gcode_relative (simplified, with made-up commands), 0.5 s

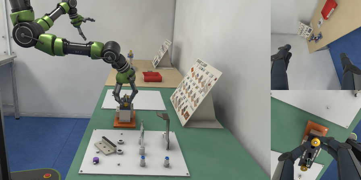R 552 -331 916, 0 0 -100, -98 -20 0, 25, tips 0 -23 145, 12 19 146, -12 20 146. L 468 491 1189, 71 50 -50, -41 -28 -87, 126, tips 0 75 145, 12 -74 147, -12 -74 147. Base. Camera 297 -1366 1282, 27 92 -28, 96 -27 4

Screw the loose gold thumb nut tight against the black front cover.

T1 G91 G1 X0.3 Y-1.0 Z0.3 A0.0 B0.2 C55.5 S29.3
T1 M100 (thumb) 0.0 -0.9 0.0
T1 M100 (index) 0.0 3.3 0.0
T1 M100 (middle) 0.0 2.7 0.0
T2 G91 G1 X0.3 Y-0.3 Z0.0
